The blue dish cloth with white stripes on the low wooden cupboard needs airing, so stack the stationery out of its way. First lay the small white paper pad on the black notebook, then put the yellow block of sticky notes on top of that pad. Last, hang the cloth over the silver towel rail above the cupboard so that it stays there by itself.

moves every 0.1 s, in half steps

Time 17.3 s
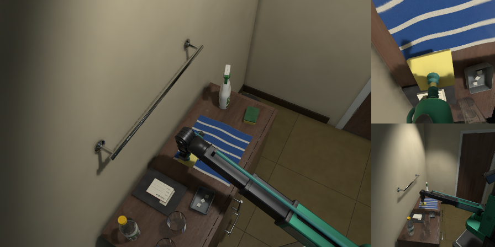C556 R485788396500600501586500449000e505746382

R421502426
R421502426
R421506426
R420512429
R422524430
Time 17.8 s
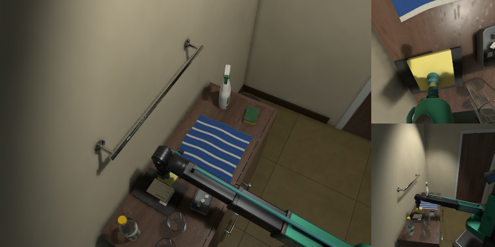C556 R463790376500600500586500449000e484747365

R428530433
R457520458
hold
R500500500
hold
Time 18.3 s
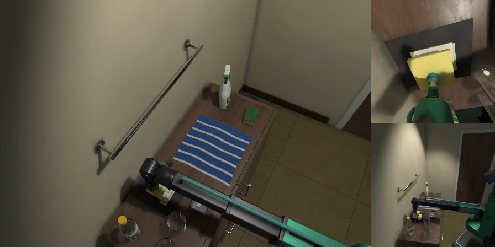C556 R453794367500600500586500449000e475751357

R500504500
R500522500
R500540500
R500540500
R501528502
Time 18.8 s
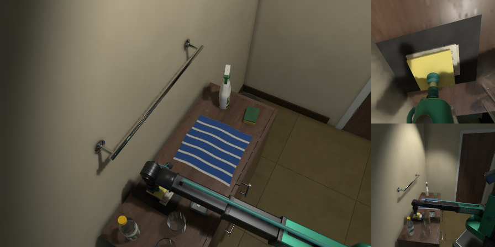C556 R453801367500600500586500449000e475757357

R501522502
R500518500500500500530
R500510500
hold
hold
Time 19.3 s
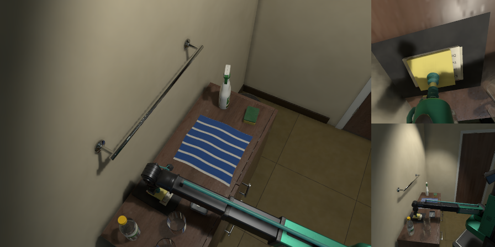C556 R453805367500600500586500449040e475760357

hold
hold
hold
hold
R503476503
R510452508
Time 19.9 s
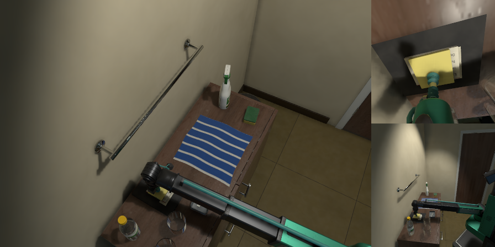C556 R453801367500600500586500449040e476758357

R522430521
R533424535
R548434553
R560454565
R568476573
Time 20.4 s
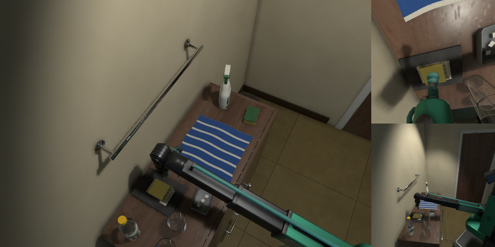C556 R466785380500600500586500449040e485743367

R571490575
R574498576
R570500574
R569500574
R569500576502502499500
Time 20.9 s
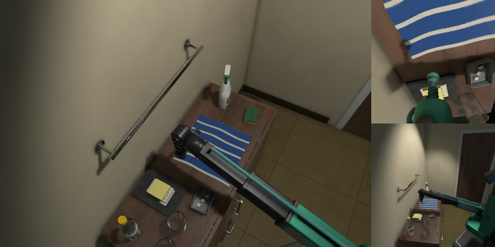C556 R485785401500600500586500449040e503742385

R572500577
R570500574
R570500574
R571500575
R571500575
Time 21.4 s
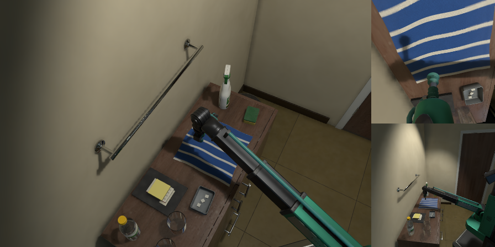C556 R505785422500600500586500448040e521743403

R564502570500502500500
R541502543
R512500512
hold
hold
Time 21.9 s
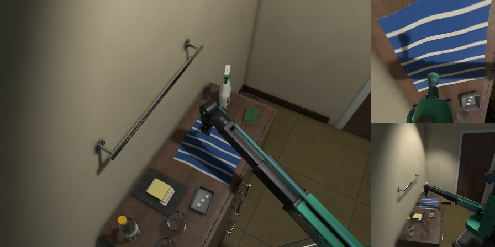C556 R512785429500600500585500448040e529743411

R502538499
R504578498
R504594498
R504586498
R502572499
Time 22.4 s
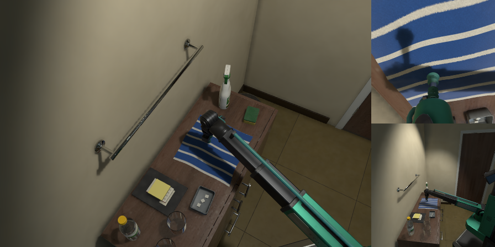C556 R513805429500600500585500448040e529759411

R500556500
R500538500
R505524498
R527512488
R549504478
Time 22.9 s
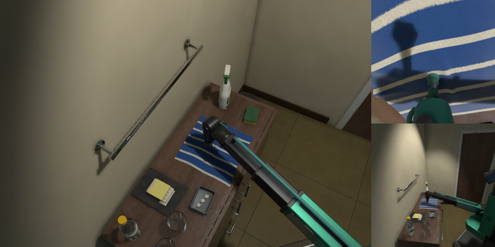C556 R517813427500600500585500448040e532767409

R558500474
R560500473
R560500473
R560500473
R561502475
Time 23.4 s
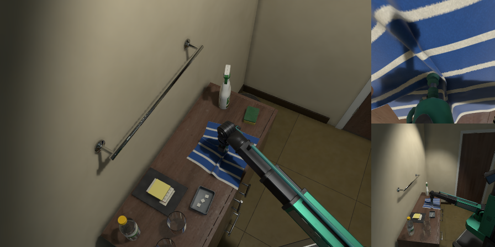C556 R534813420500600500585500448040e548767401

R560502473
R558500474
R561500475
R561500475
R560502473
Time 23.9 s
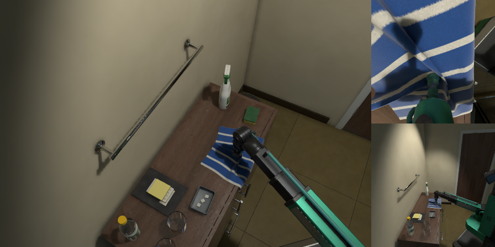C556 R550813412500600500585500448040e563768393

R560500473
R557496475
R535472484
R516450497502500499500
R522458514512508503500
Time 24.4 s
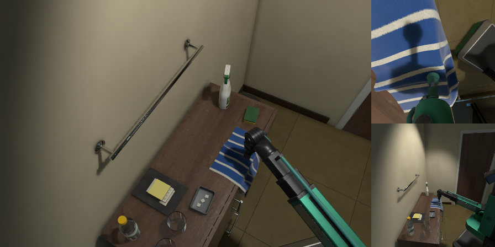C556 R560806409499600502585502447040e574763388

R540476526522518505500
R551486530527520506500
R551488530527520507500
R550488528527520507500
R553488529530520508500
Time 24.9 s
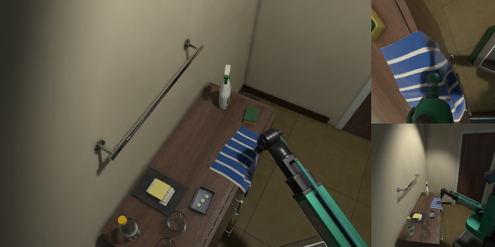C556 R574802417496596528573522435040e587761383

R550490528532520508500
R550494528531520506500
R545500528529518507500
R545506528532518508500
R542514529531516506500
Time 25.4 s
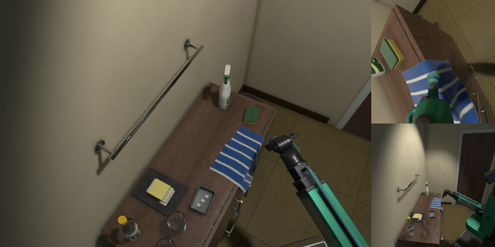C556 R587802424497583555558546433040e599765376

R536526532531514506500
R531550534534512507500
R526570532534508507500
R518584529529504507500
R511590526525500506500
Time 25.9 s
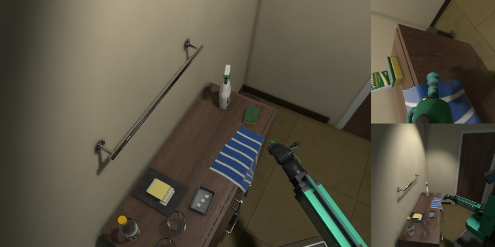C556 R594819433497564577550568446040e605785373

R511596519520496506500
R512596512517494508500
R517598508518494510500
R521594504516492512500
R521586497515488515500
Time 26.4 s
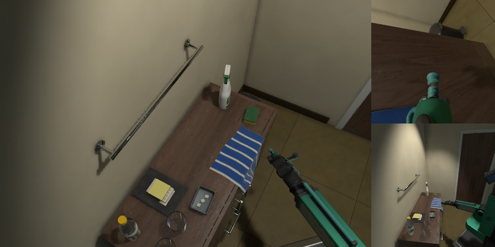C556 R599846436486549586546580462040e612812372

R523578492517484519500
R516562486519480522500
R503540481517478523500
R488524479514476522500
R478514475512474523500
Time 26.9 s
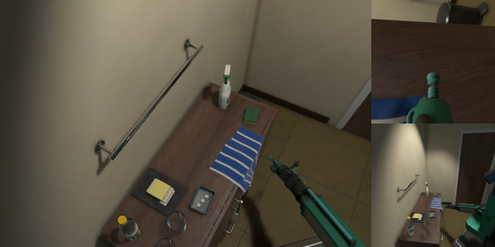C556 R600858431460530587533593483040e624831368

R468504473510474522500
R460500470507472521500
R454498466506470519500
R451498463506470517500
R447496460504468518500
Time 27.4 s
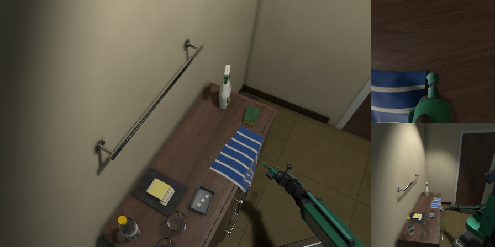C556 R588858422434514574518598497040e625838366

R446496458503468516500
R444496453503466516500
R446496452500466515500
R448498449498466514500
R449500446498468514500
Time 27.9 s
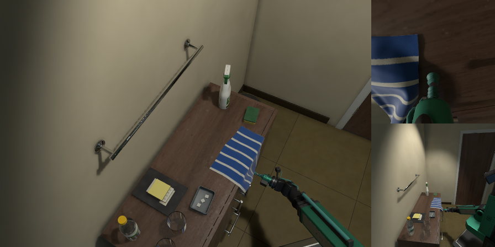C556 R573857409413503550503600500040e621842365

R465500461498476510500
R486498482500488504500
hold
hold
R499500503
R494500505
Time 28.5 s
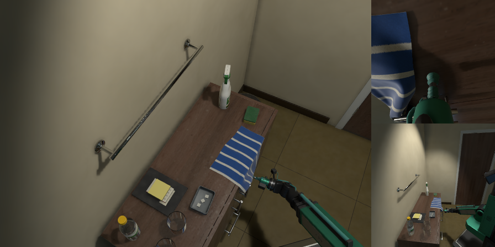C556 R569857405410500543500600500040e619844364

R486498508
R484498509
R486494508
R492480506
R498464501
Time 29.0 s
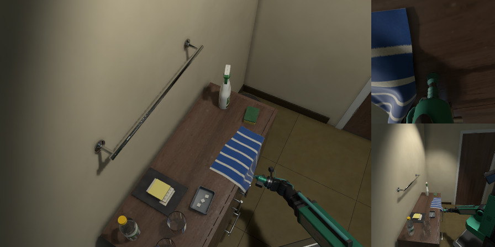C556 R566855407410500543500600500040e617842366

R500456500
R500454500501500502500
R502460499503500507500
R502466499507500515500
R504476498513502525500
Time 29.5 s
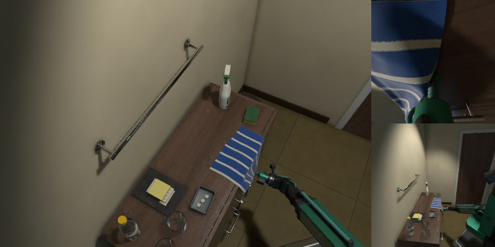C556 R566844407410494543494600502040e617835365

R504486498517502532500
R504490498516502535500
R504490498516500535500
R505492498517500534500
R505492498517502534500
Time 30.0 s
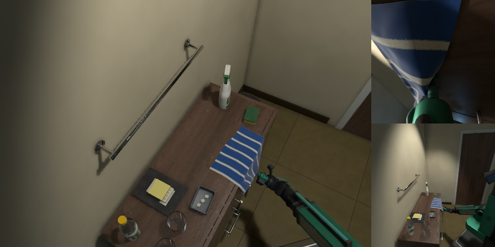C556 R568841406418460540464592518040e614846367

R504490498516502535500
R504490498516500535500
R503492497517500534500
R503490497517502534500
R502490499517502534500
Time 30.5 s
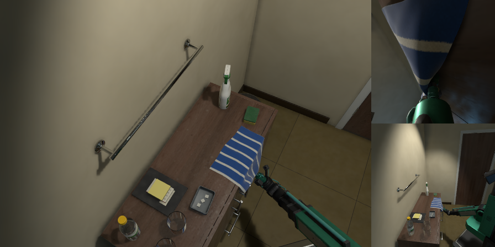C556 R569838405436430532438572532040e607857371

R502490499517500534500
R504480498516500530500
R504468498511502526500
R502454499507502515500
R502444499
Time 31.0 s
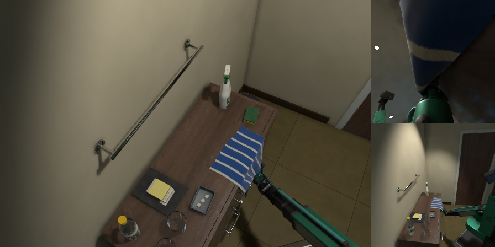C556 R569831405456414523423550540040e600858375

R502438499
R502438499
R508438494
R514436492499500498500
R512434492
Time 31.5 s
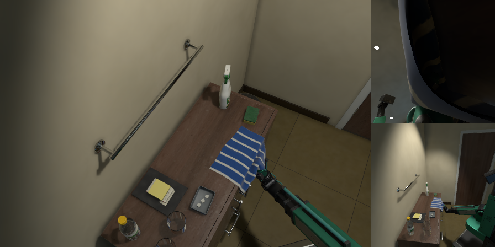C556 R571813404455414523423551540040e602843373

R505428498498500496500
R494422505498500496500
R483416510498500496500
R477416512497500497500
R474418516497500497500
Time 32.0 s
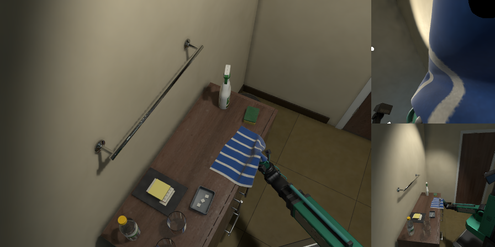C556 R568791406452416525425554539040e602824372

R469418518498500496500
R463418521
R456418524
R451420527501498502500
R449420527502498504500
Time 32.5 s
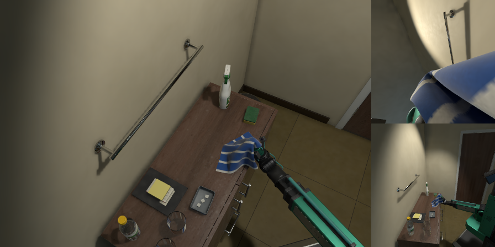C556 R558769412451416525425555538040e593805378

R444420527
R445422529502500504500
R447422528
R447422528502500504500
R444420527
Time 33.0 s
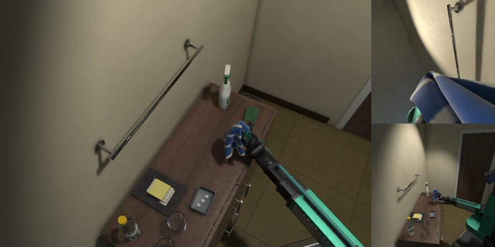C556 R542746420454414523423552539040e578788387

R445422529501498502500
R451426527502498504500
R470458516
R491488504
hold
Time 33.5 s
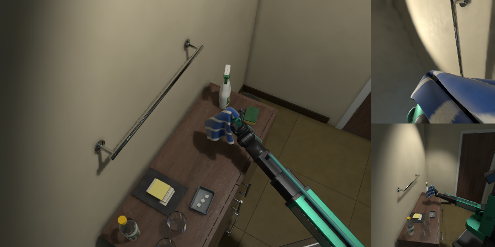C556 R532732425455413522422550538040e568776394

hold
hold
hold
hold
hold
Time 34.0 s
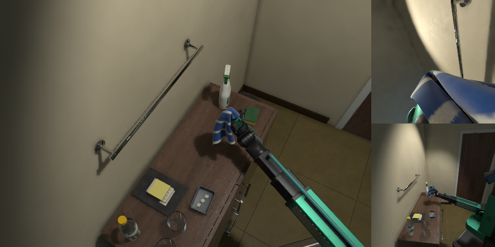C556 R532732425455413522422550538040e568776394

hold
hold
hold
hold
hold
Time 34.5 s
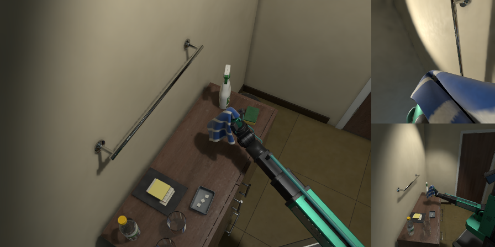C556 R532732425455413522422550538040e568776394

hold
hold
hold
hold
hold
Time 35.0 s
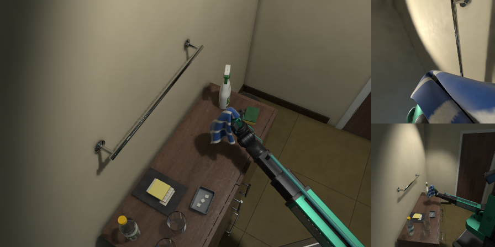C556 R532732425455413522422550538040e568776394

hold
hold
hold
hold
hold
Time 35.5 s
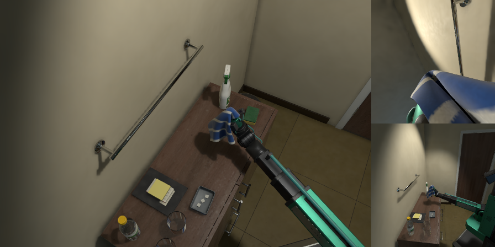C556 R532732425455413522422550538040e568776394

hold
hold
hold
hold
hold
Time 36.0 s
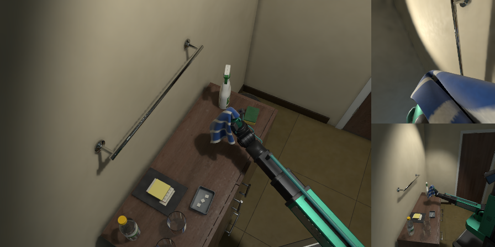C556 R532732425455413522422550538040e568776394

hold
hold
hold
hold
hold
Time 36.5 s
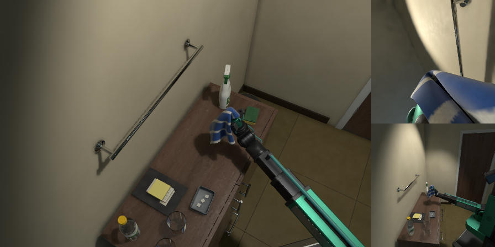C556 R532732425455413522422550538040e568776394

hold
hold
hold
hold
hold
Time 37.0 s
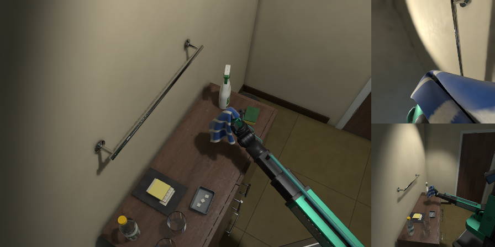C556 R532732425455413522422550538040e568776394

hold
R489456505
R477410508
R472394510499500498500
R472396510
